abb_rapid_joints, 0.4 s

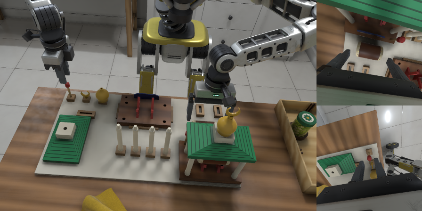R joints 84 88 -88 122 -92 87 -56, 329 -376 123, 0 0 -100, -100 0 0, 29. L joints 95 31 -108 109 -101 73 -100, 433 94 87, 17 0 -98, 0 -100 0, 107. Torso joints 377. Base. Camera 925 -79 701, -65 2 -76, -4 100 6
T_ROB_R: MoveAbsJ [84.4,88.3,-88.3,122.0,-92.2,86.9,-56.2], vmax, fine, tool0;
T_ROB_R: g_MoveTo 29.5;
T_ROB_L: MoveAbsJ [95.3,31.2,-107.5,108.7,-100.6,72.5,-100.2], vmax, fine, tool0;
T_ROB_L: g_MoveTo 107.3;
Set_torso [377.5];
Set_base [0.0,0.0,0.0];

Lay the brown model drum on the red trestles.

T_ROB_L: MoveAbsJ [94.9,31.0,-107.8,108.4,-101.1,72.2,-100.1], vmax, fine, tool0;
Set_base [-0.2,0.0,0.0];
